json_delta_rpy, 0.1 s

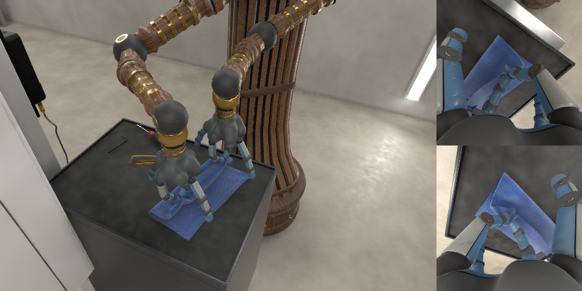R 560 -619 955, 0 0 -100, -51 86 0, 2, tips 0 -11 179, 115 0 177, 1 10 179, -115 0 177. L 454 -439 956, -1 0 -100, -50 86 0, 1, tips 0 12 175, 116 0 177, 0 -9 173, -117 0 177. Camera 1118 -718 1647, -70 27 -66, 35 94 2

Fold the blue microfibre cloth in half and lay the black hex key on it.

{"right": {"position": {"x": 4.9, "y": 2.1, "z": -6.1}, "grip": 0.00}, "left": {"position": {"x": 5.4, "y": 2.1, "z": -7.3}, "grip": 0.00}}
